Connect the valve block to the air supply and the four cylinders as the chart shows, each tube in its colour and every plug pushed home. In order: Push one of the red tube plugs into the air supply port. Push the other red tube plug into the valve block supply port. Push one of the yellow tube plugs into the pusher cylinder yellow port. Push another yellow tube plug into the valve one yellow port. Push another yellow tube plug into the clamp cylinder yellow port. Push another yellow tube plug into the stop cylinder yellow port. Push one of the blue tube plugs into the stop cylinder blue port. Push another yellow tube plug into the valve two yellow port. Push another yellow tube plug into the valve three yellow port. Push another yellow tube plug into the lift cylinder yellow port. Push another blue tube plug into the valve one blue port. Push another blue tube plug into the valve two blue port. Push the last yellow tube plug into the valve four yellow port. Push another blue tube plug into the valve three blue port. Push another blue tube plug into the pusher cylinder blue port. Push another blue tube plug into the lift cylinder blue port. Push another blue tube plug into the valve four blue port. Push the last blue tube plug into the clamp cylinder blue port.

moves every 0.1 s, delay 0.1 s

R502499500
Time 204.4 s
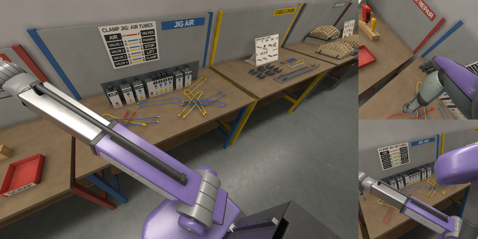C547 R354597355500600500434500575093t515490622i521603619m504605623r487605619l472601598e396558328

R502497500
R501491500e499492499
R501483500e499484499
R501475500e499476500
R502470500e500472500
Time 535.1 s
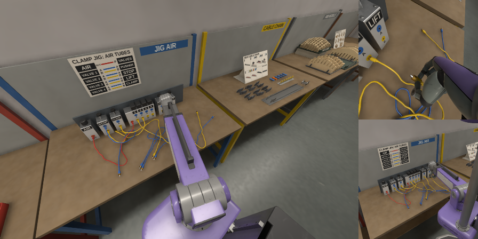C547 R474680421453588501583544533000t518536604i519558603m507533570r492528565l483531556e482624383

R447532491499495507500
R449532499499495507500
R452531510499495505500
R458527521499495504500
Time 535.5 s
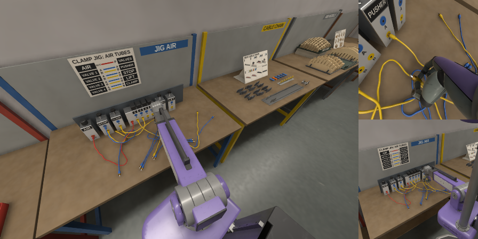C547 R454692418446584497577551538000t518536604i519558603m507533570r492528565l483531556e470634384

R467521527500496502500
R477513526500497501500
R485508520500498500500
R491505513
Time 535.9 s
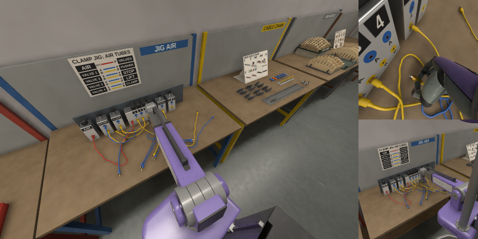C547 R443699427445583493574553541000t518536604i519557603m507533570r492528565l483531556e461639394

hold
R499500501
hold
hold
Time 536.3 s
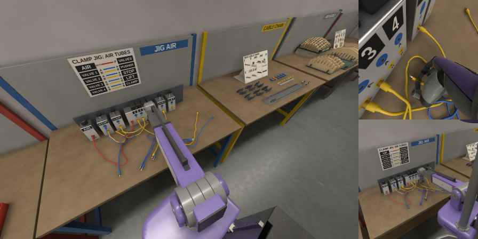C547 R441700429445583493574553542000t518536604i519557603m507533570r492528565l483531556e460640395

hold
hold
Rt501516488i503486491
hold
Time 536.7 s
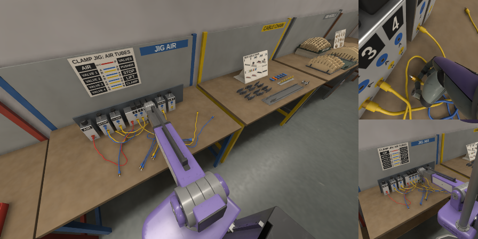C547 R441700429445583493574553542000t518536604i519557603m507533570r492528565l483531556e460640395

hold
hold
hold
hold
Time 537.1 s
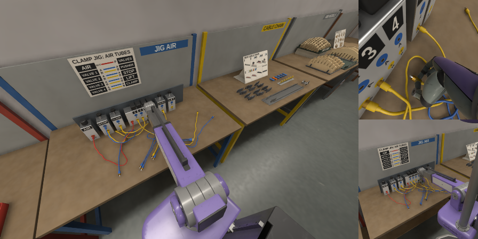C547 R441700429445583493574553542000t517537604i519557603m507533570r492528565l483531556e460640395

hold
hold
hold
hold
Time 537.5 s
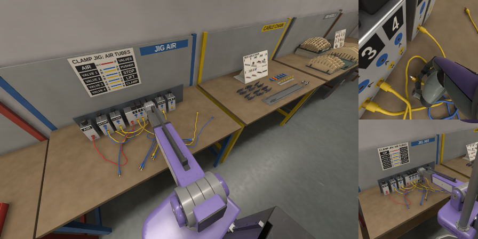C547 R441700429445583493574553542000t517537604i519557603m507533570r492528565l483531556e460640395

hold
hold
hold
hold
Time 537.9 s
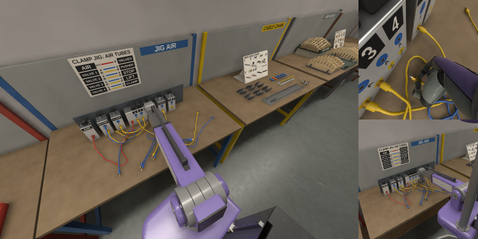C547 R441700429445583493574553542000t517537604i519557603m507533570r492528565l483531556e460640395

hold
hold
hold
hold
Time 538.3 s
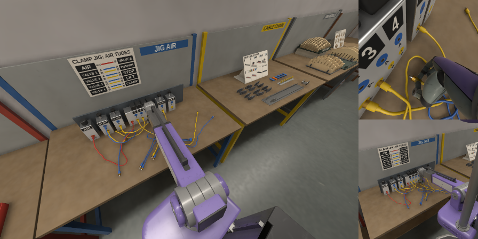C547 R441700429445583493574553542000t517537604i519557603m507533570r492528565l483531556e460640395

hold
hold
hold
hold
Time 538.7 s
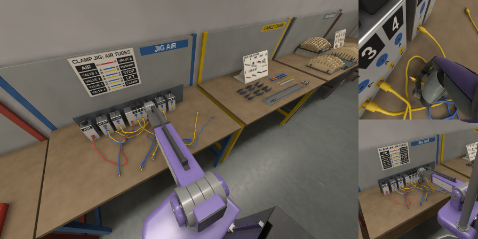C547 R441700429445583493574553542000t517537604i519557603m507533570r492528565l483531556e460640395

hold
hold
R496497508496499498500
R492495516493499496500
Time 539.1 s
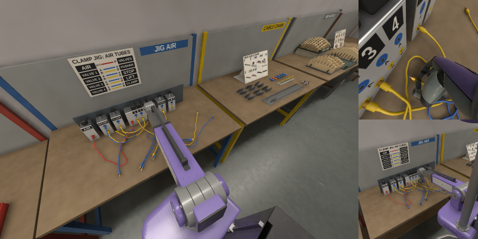C547 R440700430445583492574553541000t517538604i519557604m507533570r492528565l483531556e460640397

R489495523491499495500
R489496522492500495500
R490497518494500497500
R493497512496500498500
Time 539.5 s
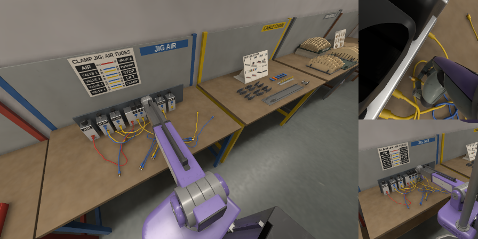C547 R436699437450585483577552536000t517538604i519558604m507533570r492528565l483531556e452638410

R496498507
R498498503
R499499501
hold
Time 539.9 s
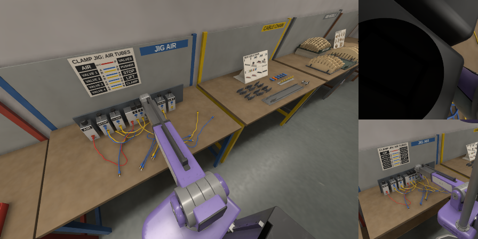C547 R435698439451585481577553535000t517538604i519558604m507533570r492528565l483531556e451638413

hold
hold
hold
Rt503515488
